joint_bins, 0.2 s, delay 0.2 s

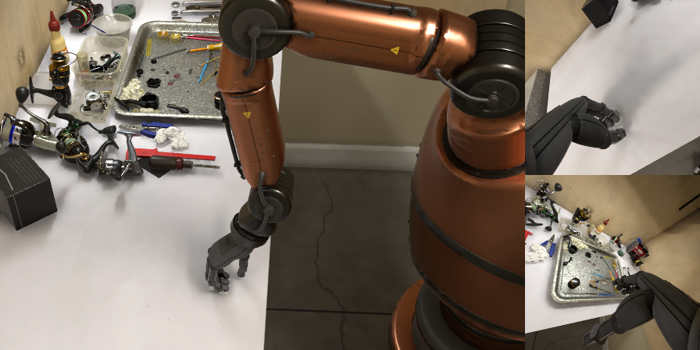R joints -44 69 -32 84 -35 11 63, 590 65 224, 0 0 -100, 100 0 0, 81, tips 13 -10 103, 18 89 104, 3 90 105, -11 90 102. L joints 37 59 -21 119 -5 -35 17, 280 425 17, -8 -24 -97, -56 -79 24, 14, tips 14 -32 104, 17 -58 105, 3 -60 104, -11 -61 102. Torso joints 216. Camera -431 1002 1038, 56 -50 -66, -67 -74 0

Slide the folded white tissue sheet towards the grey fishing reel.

128 128 128 128 128 128 128 255 128 128 128 128 128 128 128 128 128 128 128 128 130 128 129 116 126 139 129 54 128 128 128 128 128 128 128 128 128 128 128 128 128
